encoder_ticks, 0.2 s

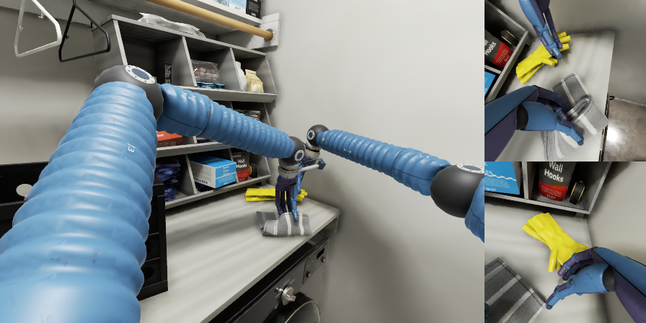R joints 99 10 -93 38 -78 80 -156, 965 -45 86, -44 15 -89, 89 17 -41, 44, tips 15 12 144, 23 71 142, 6 71 142, -10 72 137. L joints 120 18 -124 85 108 -61 72, 790 0 57, -35 -16 -92, -91 -17 37, 37, tips 15 -16 144, 23 -68 142, 6 -68 142, -10 -68 137. Torso joints 459. Camera 26 175 432, 97 1 -24, 2 -100 5
3169,2163,992,2485,1161,2954,278,44,15,12,144,23,71,142,6,71,142,-10,72,137,3412,2256,639,3015,3280,1350,2866,37,15,-16,144,23,-68,142,6,-68,142,-10,-68,137,459

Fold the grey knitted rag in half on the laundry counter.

3169,2163,992,2485,1161,2954,278,43,15,12,145,23,71,142,6,71,142,-10,72,137,3412,2256,640,3013,3281,1348,2864,29,15,-24,145,23,-65,141,6,-66,141,-10,-64,137,459
